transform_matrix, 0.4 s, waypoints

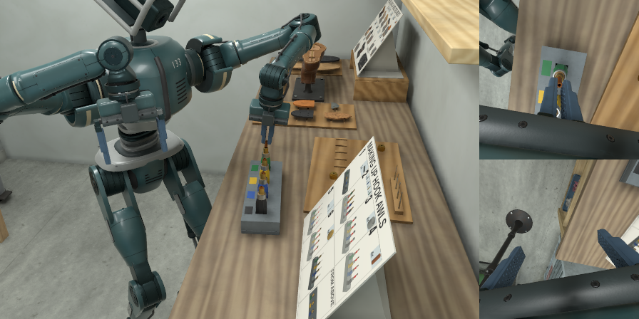R 428 -217 1115, 14 0 -99, 26 97 4, 110. L 323 231 965, -18 5 -98, 72 69 -9, 7. Base. Camera 1252 -540 1565, -71 51 -48, 59 80 -2
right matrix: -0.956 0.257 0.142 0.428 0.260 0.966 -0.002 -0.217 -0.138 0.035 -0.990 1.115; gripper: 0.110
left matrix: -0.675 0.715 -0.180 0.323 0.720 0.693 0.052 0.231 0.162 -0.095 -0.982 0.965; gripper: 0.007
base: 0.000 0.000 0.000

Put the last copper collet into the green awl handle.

right matrix: -0.956 0.257 0.142 0.428 0.260 0.966 -0.001 -0.217 -0.137 0.036 -0.990 1.115
left matrix: -0.654 0.703 -0.279 0.327 0.714 0.696 0.080 0.230 0.250 -0.147 -0.957 0.959; gripper: 0.000
